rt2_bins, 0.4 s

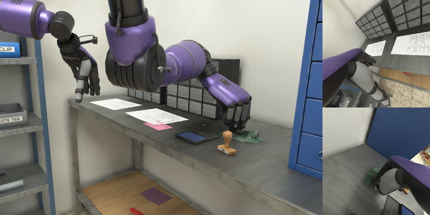R 660 -693 903, 15 -10 -98, -58 -82 0, 0, tips 28 75 214, 29 95 217, 11 79 110, -17 75 98, -39 73 89. L 764 -25 1007, 0 0 -100, -100 0 0, 168, tips 26 19 216, 37 -182 218, 7 -183 219, -22 -184 213, -49 -181 180. Camera -349 -502 1207, 97 11 -22, 11 -99 1

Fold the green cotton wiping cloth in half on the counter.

0 129 128 132 128 128 128 255 128 128 128 128 128 128 128 128 128 128 128 128 128 128 128 128 128 128 128 128 128 0 128 128 128 128 128 128 128 128 128 128 128 128 128 128 128
